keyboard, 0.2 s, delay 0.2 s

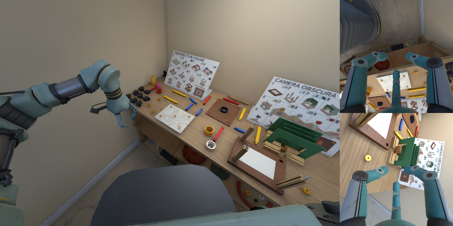R 628 412 60, -7 59 80, 65 -58 49, 42, tips 0 -29 147, 25 14 147, -25 15 147. L -218 422 359, 0 100 0, -91 0 41, 49, tips 0 33 147, 28 -16 146, -28 -16 147. Base. Head -6 46. Camera 604, 0 72 69, 100 0 0

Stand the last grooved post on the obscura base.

L> x1 B 12 -14 7.3
